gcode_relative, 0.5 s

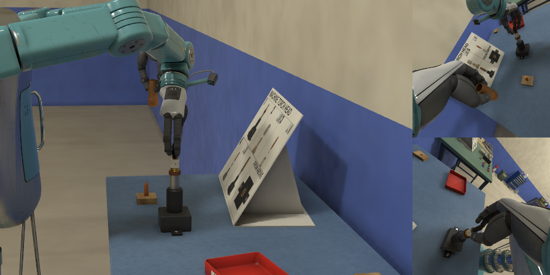R 452 -1 189, 0 0 -100, -28 -96 0, 25, tips 16 27 124, 24 67 125, 6 67 125. L 426 335 278, 0 0 -100, -79 61 0, 18, tips 15 -30 124, 24 -63 125, 6 -63 124. Base. Camera 303 -1497 545, 14 97 -22, 99 -14 2

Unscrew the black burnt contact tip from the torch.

T1 G91 G1 X0.0 Y0.0 Z0.0 A0.0 B0.0 C0.0 S9.3
T1 M100 (thumb) -0.7 8.5 0.0
T1 M100 (index) 0.0 -9.2 0.1
T1 M100 (middle) 0.8 -7.2 0.1
T2 G91 G1 X0.0 Y0.0 Z0.0 A0.0 B0.0 C0.0 S3.1
